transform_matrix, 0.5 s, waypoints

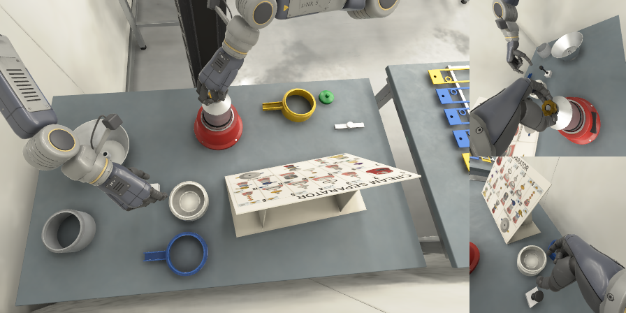R 463 -301 172, -13 24 -96, 90 44 -1, 34, tips 15 13 125, 15 81 126, 6 43 74, -10 40 66, -22 39 60. L 280 -77 212, 0 0 -100, -40 92 0, 30, tips 16 -25 124, 23 -69 125, 6 -70 125, -10 -40 64, -21 -39 58. Base. Camera 655 -171 791, -30 13 -94, 34 94 2
right matrix: -0.424 0.897 -0.126 0.463 0.863 0.443 0.243 -0.301 0.274 -0.006 -0.962 0.172; gripper: 0.034; thumb: 0.015 0.013 0.125; index: 0.015 0.081 0.126; middle: 0.006 0.043 0.074; ring: -0.010 0.040 0.066; little: -0.022 0.039 0.060
left matrix: -0.915 -0.403 0.002 0.280 -0.403 0.915 0.003 -0.077 -0.003 0.002 -1.000 0.212; gripper: 0.030; thumb: 0.016 -0.025 0.124; index: 0.023 -0.069 0.125; middle: 0.006 -0.070 0.125; ring: -0.010 -0.040 0.064; little: -0.021 -0.039 0.058
base: 0.000 0.000 0.000

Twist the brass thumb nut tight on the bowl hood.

right matrix: -0.424 0.897 -0.127 0.463 0.863 0.443 0.243 -0.301 0.274 -0.006 -0.962 0.172; thumb: 0.015 0.012 0.125; middle: 0.006 0.044 0.073; ring: -0.010 0.040 0.067; little: -0.021 0.039 0.060
left matrix: -0.899 0.438 -0.004 0.280 0.438 0.899 0.004 -0.076 0.006 0.001 -1.000 0.212; gripper: 0.015; thumb: 0.016 -0.040 0.120; index: 0.023 -0.063 0.124; middle: 0.006 -0.063 0.123; ring: -0.010 -0.040 0.058; little: -0.020 -0.039 0.053
